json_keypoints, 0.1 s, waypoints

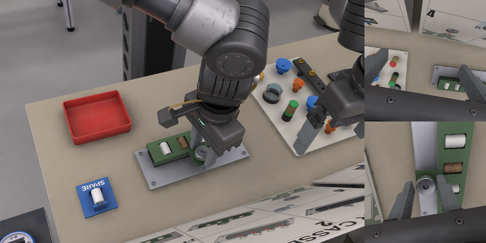R 533 -122 57, 0 0 -100, -97 -25 0, 36. L 631 44 178, 0 0 -100, 0 -100 0, 110. Camera 856 -351 635, -54 29 -79, 33 94 12
{"right": {"points": [532.5, -122.4, 177.5, 560.1, -115.3, 57.6, 505.6, -129.4, 57.4]}, "left": {"points": [631.3, 43.9, 298.4, 631.3, -21.0, 178.3, 631.2, 109.0, 178.4]}}

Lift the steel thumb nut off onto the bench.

{"right": {"points": [531.8, -122.3, 176.5, 554.8, -139.2, 56.6, 509.2, -106.2, 56.4]}, "left": {"points": [631.4, 44.1, 298.3, 631.4, -20.8, 178.3, 631.4, 109.2, 178.3]}}
